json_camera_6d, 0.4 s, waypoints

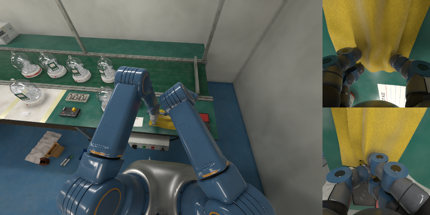R 163 71 910, 0 59 81, 9 -81 58, 0, tips 0 -14 111, 19 -4 113, -20 -6 111. L -44 70 932, 2 40 92, -10 91 -39, 40, tips 0 32 116, 15 -30 117, -15 -31 118. Camera 848, 0 -56 -83
{"right": {"position": [0.163, 0.071, 0.910], "rotation": [-0.996, -0.077, 0.055, 0.094, -0.806, 0.585], "gripper": 0.000, "thumb": [0.000, -0.014, 0.111], "index": [0.019, -0.004, 0.113], "middle": [-0.020, -0.006, 0.111]}, "left": {"position": [-0.044, 0.070, 0.932], "rotation": [0.995, 0.082, -0.059, -0.098, 0.914, -0.395], "gripper": 0.040, "thumb": [0.000, 0.032, 0.116], "index": [0.015, -0.030, 0.117], "middle": [-0.015, -0.031, 0.118]}}

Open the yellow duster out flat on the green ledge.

{"right": {"position": [0.165, 0.011, 0.926], "rotation": [-0.996, -0.076, 0.055, 0.093, -0.891, 0.445], "gripper": 0.000, "thumb": [0.000, -0.004, 0.104], "index": [0.015, -0.012, 0.107], "middle": [-0.016, -0.015, 0.104]}, "left": {"position": [-0.046, 0.079, 0.933], "rotation": [0.995, 0.084, -0.057, -0.098, 0.944, -0.316], "gripper": 0.040, "thumb": [0.000, 0.032, 0.116], "index": [0.015, -0.030, 0.117], "middle": [-0.015, -0.030, 0.118]}}
